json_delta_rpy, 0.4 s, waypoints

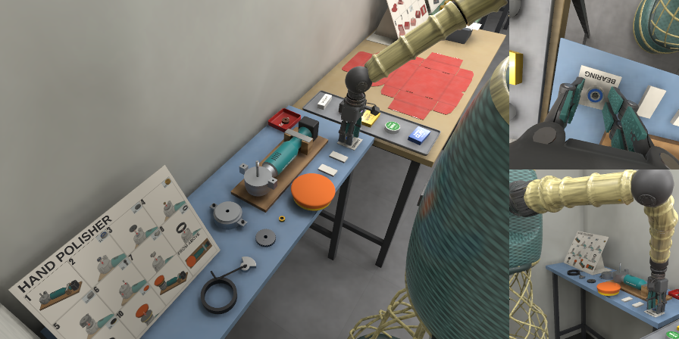R 547 -515 28, 0 0 -100, 0 100 0, 43. Base. Camera 162 527 929, 44 -55 -71, -80 -59 -4

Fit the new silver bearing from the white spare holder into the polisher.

{"arm": {"position": {"x": -0.3, "y": 0.9, "z": -6.0}, "rotation": {"roll": -0.1, "pitch": -0.1, "yaw": 0.0}}}
